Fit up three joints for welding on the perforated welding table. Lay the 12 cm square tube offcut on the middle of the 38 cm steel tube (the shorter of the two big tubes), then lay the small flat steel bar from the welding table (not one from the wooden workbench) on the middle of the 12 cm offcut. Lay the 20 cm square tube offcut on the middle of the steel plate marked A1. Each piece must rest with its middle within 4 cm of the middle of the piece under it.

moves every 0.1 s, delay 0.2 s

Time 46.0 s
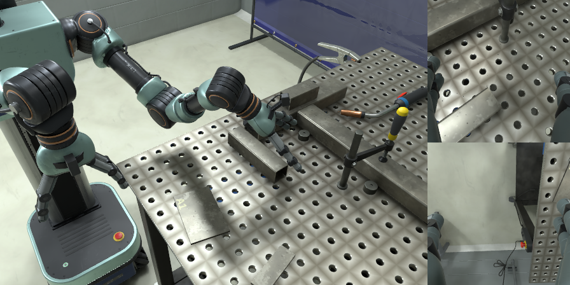C543 R437626356501600502582499557126t500425646i512574647m488574647e373588394 L544649405571570497497499400126t500576646i512426647m488426646e463658457

L485508462500513500500
L486509464500512500500
L486511464501512501500
L487511467501512500500
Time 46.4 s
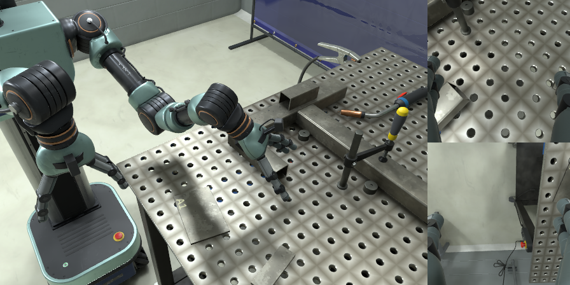C543 R437626356501600502582499557126t500425646i512574647m488574647e373588394 L538653388568571484478500403126t500576646i512426647m488426646e458657449

L486511467500513500500
L487512468500512500500
L490512469500511500500
L491511471500511500500
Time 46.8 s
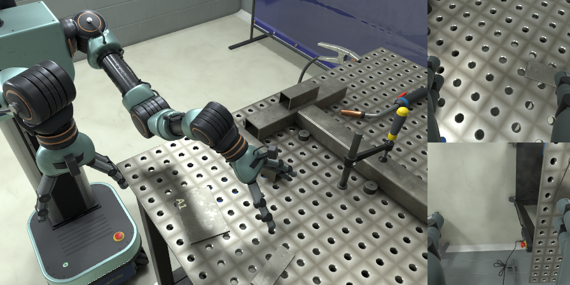C543 R437626356501600502582499557126t500425646i512574647m488574647e373588394 L533659373564572473461501408126t500576646i512426647m488426646e454655445

L491509474501511500500
L492509476501510500500
L494508479500508499500
L495507481500507499500
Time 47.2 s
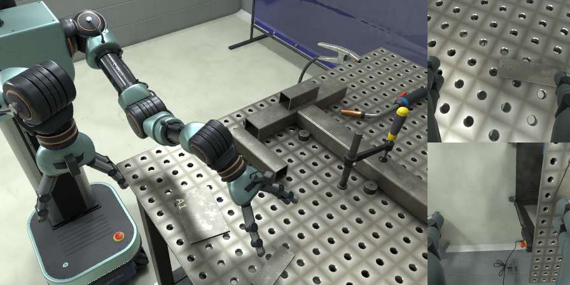C543 R437626356501600502582499557126t500425646i512574647m488574647e373588394 L530664361559573465446502416126t500576646i512426647m488426646e453652441

L495506483500507500500
L495505487500507500500
L496504490500506500500
L496504492500504500500
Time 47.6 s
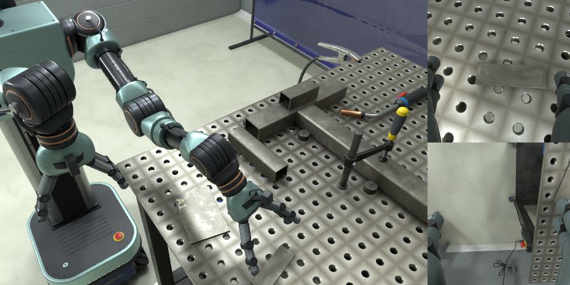C543 R437626356501600502582499557126t500425646i512574647m488574647e373588394 L529667353555573459438503422126t500576646i512426647m488426646e453648439

L497502494499503499500
L497501496
L498500498500501500500
hold
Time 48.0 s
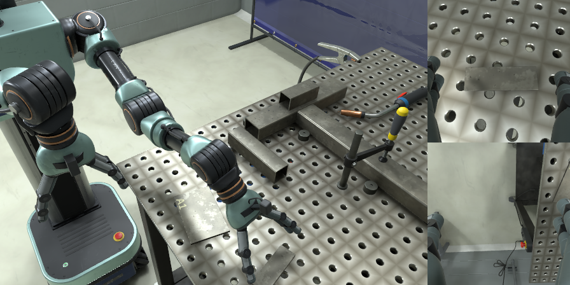C543 R437626356501600502582499557126t500425646i512574647m488574647e373588394 L528669350553572456434503425126t500576646i512426647m488426646e452646438

hold
hold
hold
hold
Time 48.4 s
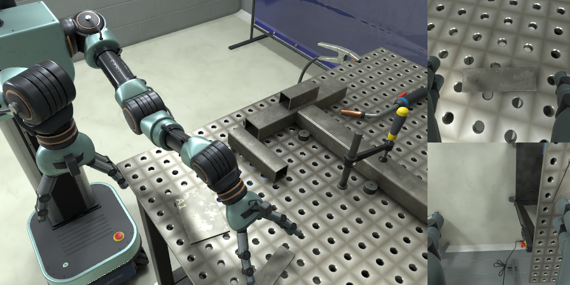C543 R437626356501600502582499557126t500425646i512574647m488574647e373588394 L528669349553572456434503425126t500576646i512426647m488426646e453646438

L499500501
hold
hold
L498498502
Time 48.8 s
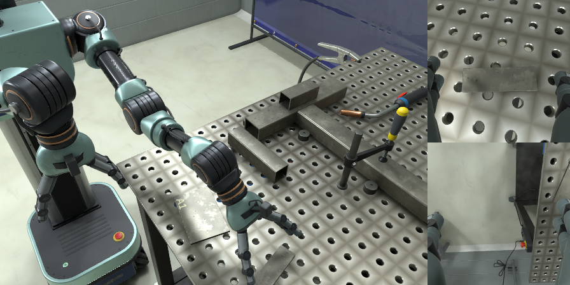C543 R437626356501600502582499557126t500425646i512574647m488574647e373588394 L528670349553572456434503425126t500576646i512426647m488426646e453646438

hold
hold
L499499501
L499500500
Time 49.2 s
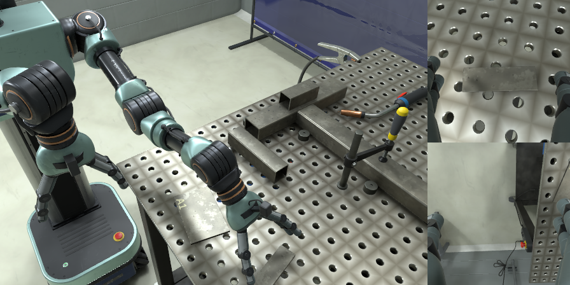C543 R437626356501600502582499557126t500425646i512574647m488574647e373588394 L528670349553572456434503425126t500576646i512426647m488426646e453646438

L499502500
L500504499
L500507499500501500500
L500508499
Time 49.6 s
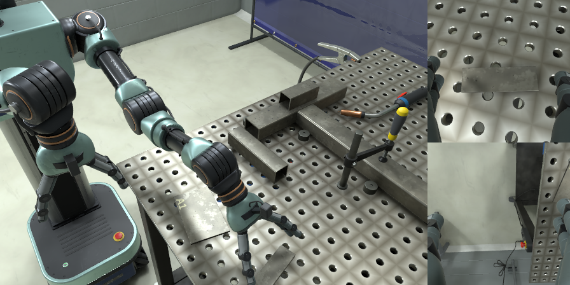C543 R437626356501600502582499557126t500425646i512574647m488574647e373588394 L529671349553572456434503425126t500576646i512426647m488426646e453645438

L500509499
L501509499
L500509499
L499508500
